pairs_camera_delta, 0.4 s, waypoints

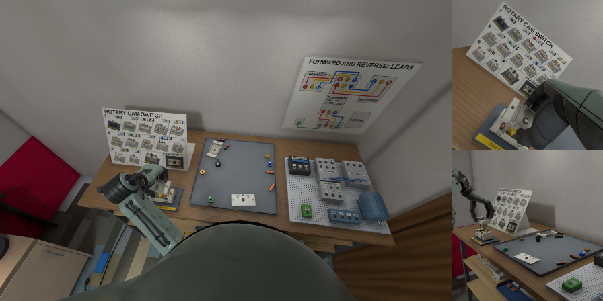R -303 149 785, 0 61 79, 12 -79 61, 51, tips 20 23 148, 27 93 150, 5 93 150, -16 87 146. Base. Camera 833, 0 -61 -79

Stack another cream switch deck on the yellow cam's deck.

position x=+1 y=+3 z=+3 grip=-15 thumb thumb_x=+1 thumb_y=+15 thumb_z=-3 index index_x=+0 index_y=-10 index_z=-2 middle middle_x=+0 middle_y=-5 middle_z=-1 ring ring_x=+0 ring_y=+0 ring_z=+0
